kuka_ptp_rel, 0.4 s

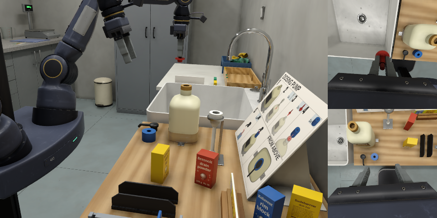R joints -65 28 -8 86 -24 71 58, 367 107 319, 35 5 -94, 8 -100 -2, 66. L joints 7 24 -15 61 -13 89 -21, 489 434 292, 0 0 -100, 0 -100 0, 14. Torso joints 505. Base. Camera 618 -717 454, -15 93 -34, 98 17 3

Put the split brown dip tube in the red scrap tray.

R: PTP_REL {A1 -4.25, A2 7.28, A3 -3.46, A4 0.61, A5 -11.81, A6 -13.65, A7 8.10}
L: PTP_REL {A1 0.05, A2 0.06, A3 0.00, A4 -0.10, A5 0.02, A6 0.03, A7 -0.06}
L: GRIP(0.2)
